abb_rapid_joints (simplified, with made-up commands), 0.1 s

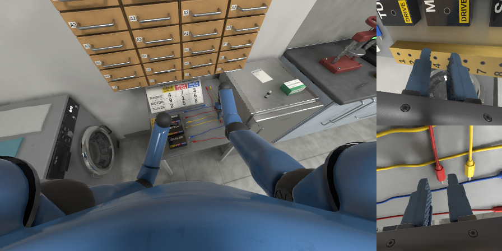R joints 3 40 50 -5 -108 164, 591 -261 46, -31 -7 -95, 21 -98 0, 24. L joints -19 3 113 -19 -103 98, 488 150 93, 31 23 -92, -95 12 -29, 24. Torso joints 624. Base. Camera 97 -3 794, 50 -2 -86, -4 -100 0
T_ROB_R: MoveAbsJ [2.9,40.3,49.6,-5.2,-107.6,164.0], v10, fine, tool0;
T_ROB_R: g_MoveTo 24.2;
T_ROB_L: MoveAbsJ [-19.0,3.5,113.4,-19.0,-103.1,97.5], v10, fine, tool0;
T_ROB_L: g_MoveTo 24.4;
Set_torso [624.3];
Set_base [0.0,0.0,0.0];

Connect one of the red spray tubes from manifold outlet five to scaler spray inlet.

T_ROB_R: MoveAbsJ [3.3,39.3,49.8,-4.7,-106.4,163.7], v60, fine, tool0;
Set_base [0.0,0.2,0.0];
